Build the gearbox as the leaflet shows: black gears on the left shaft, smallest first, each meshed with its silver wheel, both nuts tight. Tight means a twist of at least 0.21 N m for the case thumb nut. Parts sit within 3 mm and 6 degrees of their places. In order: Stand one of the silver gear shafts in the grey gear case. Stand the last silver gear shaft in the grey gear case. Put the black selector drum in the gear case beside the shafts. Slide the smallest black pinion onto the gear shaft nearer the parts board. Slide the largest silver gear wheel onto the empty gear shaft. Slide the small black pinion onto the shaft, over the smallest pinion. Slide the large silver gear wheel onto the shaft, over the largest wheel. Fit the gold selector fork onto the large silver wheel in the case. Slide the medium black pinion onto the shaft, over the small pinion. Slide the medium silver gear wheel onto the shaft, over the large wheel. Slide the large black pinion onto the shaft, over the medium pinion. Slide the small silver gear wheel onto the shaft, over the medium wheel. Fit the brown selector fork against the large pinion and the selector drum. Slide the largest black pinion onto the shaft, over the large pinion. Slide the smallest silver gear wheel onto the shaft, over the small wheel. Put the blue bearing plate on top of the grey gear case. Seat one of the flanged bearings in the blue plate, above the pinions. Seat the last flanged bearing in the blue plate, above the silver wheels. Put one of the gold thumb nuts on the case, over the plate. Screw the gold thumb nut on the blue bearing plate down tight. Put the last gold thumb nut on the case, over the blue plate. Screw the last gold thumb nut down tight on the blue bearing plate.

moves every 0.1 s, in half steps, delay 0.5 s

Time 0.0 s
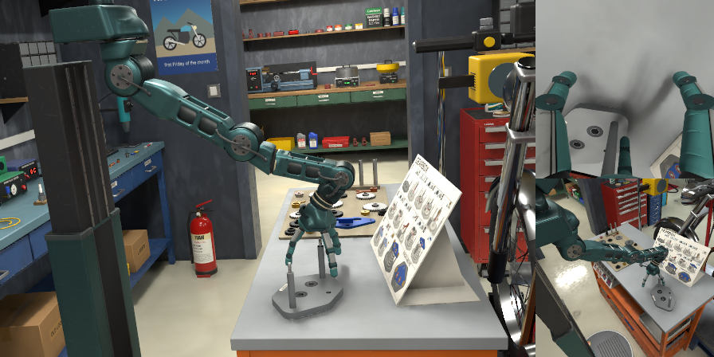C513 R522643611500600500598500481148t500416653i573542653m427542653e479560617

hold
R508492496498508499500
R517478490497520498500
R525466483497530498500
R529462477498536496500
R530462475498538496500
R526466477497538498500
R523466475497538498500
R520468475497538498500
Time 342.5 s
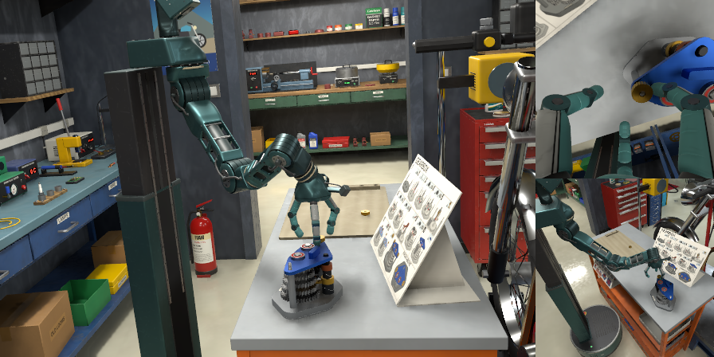C513 R518621604500600499412500452077t500456653i545526653m462522653e471589648

R538502557i502501500
R502502538
R476498502i503501500
R463500476
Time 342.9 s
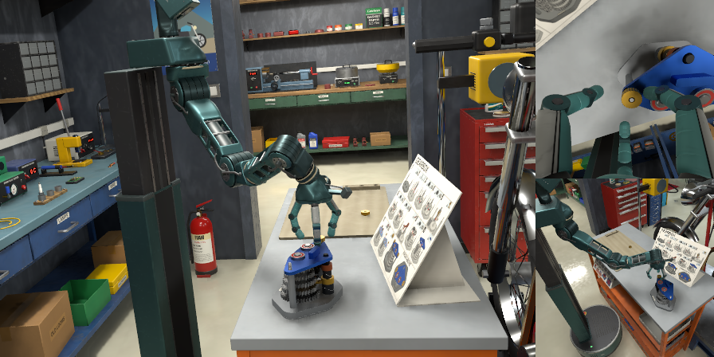C513 R521621597499600500412499453069t500456653i534520652m462522653e472584644

R456502483i503502500
R447502511
R450502525
R461502519i493496500
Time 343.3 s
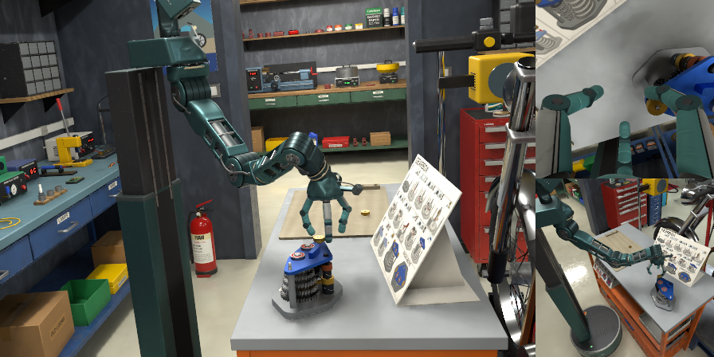C513 R527621606499600499412499452070t500456653i536521652m462522653e476586648

R498500486i492495500
R540500442i495497500
R562502459i498499500
R568500522
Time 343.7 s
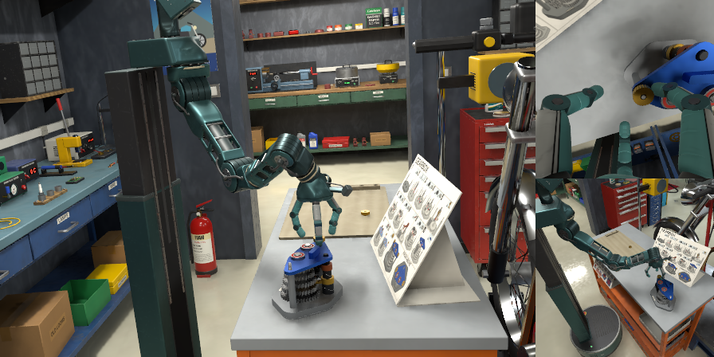C513 R519621604500600499412500452077t500456653i546527652m462522653e472588648

R542500555i502501501
R502500541
R475498507i501501500
R462500477
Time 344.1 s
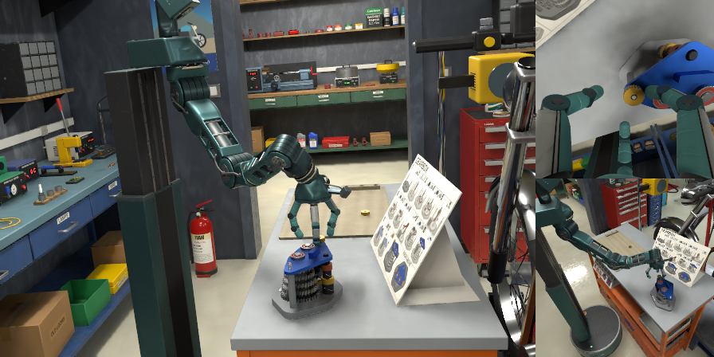C513 R521621598499600500412500453070t500456653i537521652m462522653e471586645

R457502481
R448502507
R451500526
R461500523i492495500
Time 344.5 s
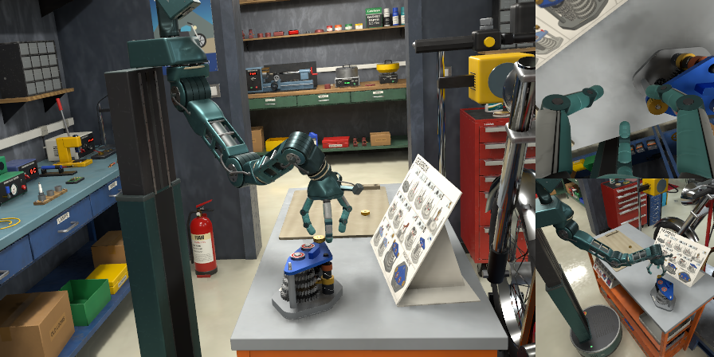C513 R527621606499600499412499453072t500456653i538522653m462522653e476586648

R495502489i490494499
R534504443i495497500
R559504454i499500500
R567502517i501501500
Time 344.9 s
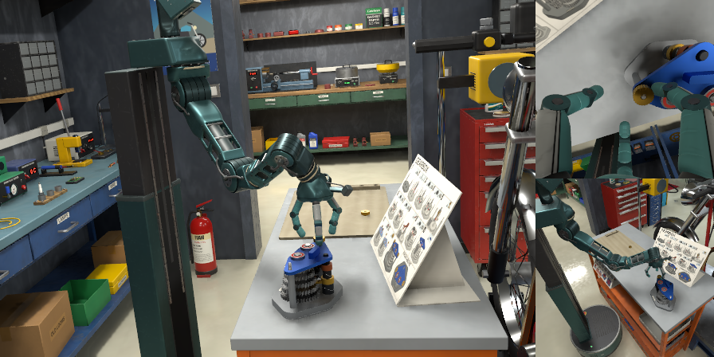C513 R519621604500600499412500452077t500456653i546527653m462522653e472588648

R547502551
R508500540i502501501
R477498508
R464500479
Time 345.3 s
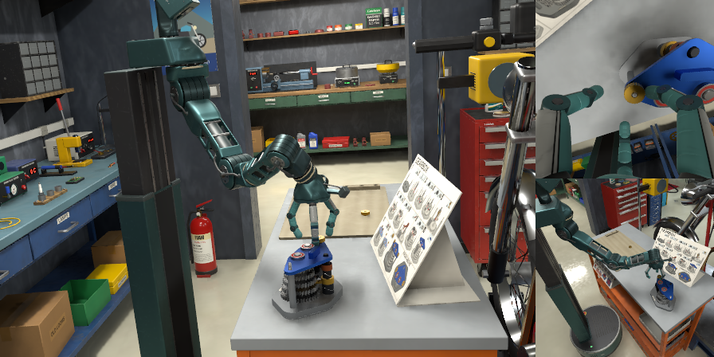C513 R520621599500600500412500453070t500456653i536521652m462522653e471586645

R459504478
R452502505i499499499
R455500524
R461500523i493496499
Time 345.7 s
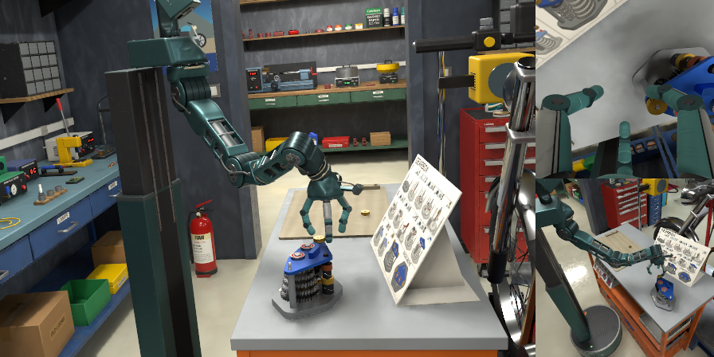C513 R527621606499600499412499453072t500456653i538522653m462522653e476586648

R490500493i491495499
R530504448
R541504436i499500500
R523502465
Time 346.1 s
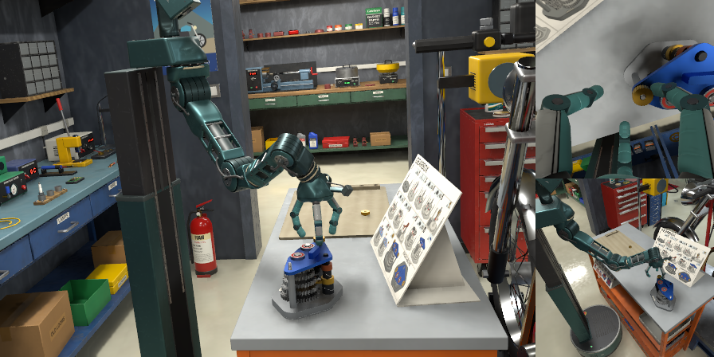C513 R519621603500600499412500452077t500456653i545526653m462522653e472588647

Ri502501501
Ri503502502
Ri504502502
Ri503502501
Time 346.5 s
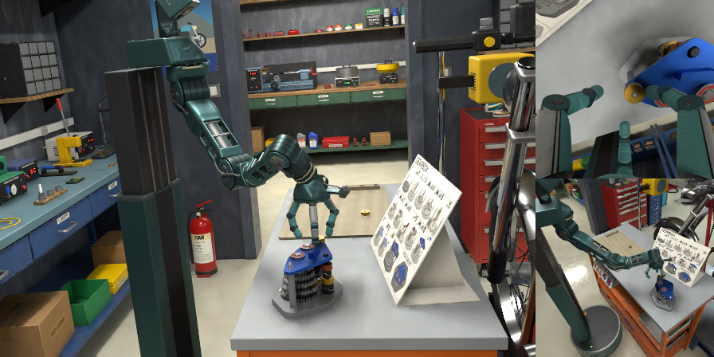C513 R520621599500600500412500453070t500456653i536521652m462522653e471586646

hold
hold
R528502533
R550500564i503502501
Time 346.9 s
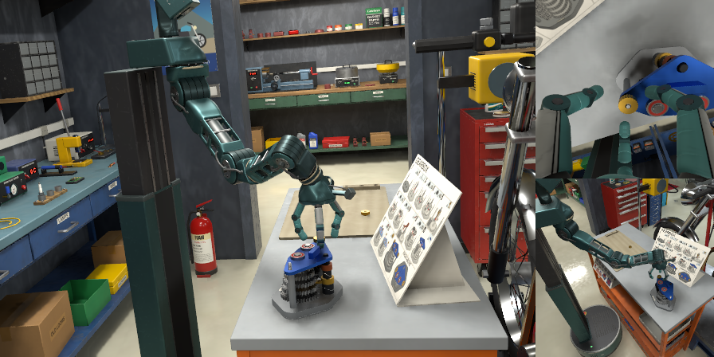C513 R521621597500600500412499453071t500456653i537522652m462522653e473582643

R532502555
R495502521
R469498488i499499499
R463496473i498499499
